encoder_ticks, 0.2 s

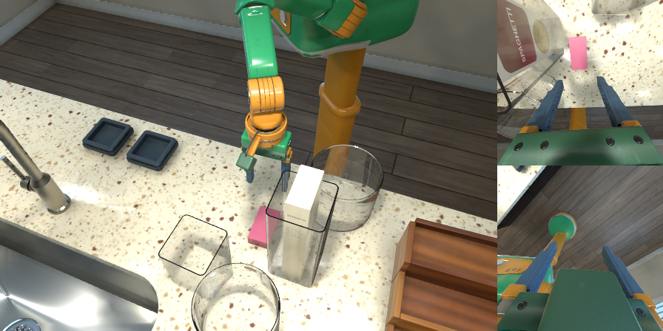R joints -5 147 36 77 -33 115 -157, 273 -234 408, 0 0 -100, 0 -100 0, 80. L joints 126 -2 124 98 53 59 -26, 322 363 145, 0 0 -100, 74 -67 0, 60. Torso joints 902. Camera 506 791 788, -20 -59 -79, -92 38 -5
1989,3716,2459,2924,1669,3361,264,80,3485,2026,3455,3166,2646,2721,1747,60,902

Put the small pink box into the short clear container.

1988,3717,2460,2923,1669,3360,264,80,3436,2055,3498,3172,2690,2656,1713,60,902
